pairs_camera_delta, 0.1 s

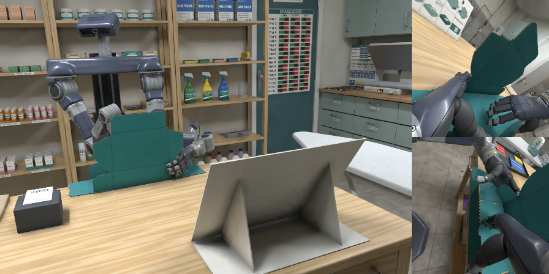R -314 127 1384, -22 94 27, 96 25 -8, 96, tips 15 -8 122, 21 106 124, 4 108 125, -13 107 122, -28 104 102. L -173 95 1369, -96 23 -15, -21 -30 93, 96, tips 15 37 106, 22 -129 107, 4 -130 108, -12 -130 104, -31 -125 83. Base. Camera 1347, -3 -97 -25

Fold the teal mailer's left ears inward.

R: position x=-1 y=+11 z=+3 rotation rx=+1.2 ry=-0.8 rz=+2.7 thumb thumb_x=-2 thumb_y=+1 thumb_z=+0 index index_x=+0 index_y=-1 index_z=+0 middle middle_x=-1 middle_y=+12 middle_z=-2 ring ring_x=+0 ring_y=+0 ring_z=+0 | L: position x=-9 y=+4 z=-2 rotation rx=-1.2 ry=-4.7 rz=+2.4 thumb thumb_x=+0 thumb_y=+0 thumb_z=+0 index index_x=-1 index_y=+3 index_z=+2 middle middle_x=+0 middle_y=-1 middle_z=+0 ring ring_x=+0 ring_y=+0 ring_z=+0 little little_x=+1 little_y=+0 little_z=+0 | base forward=+0 left=+0 turn_left=+0.0
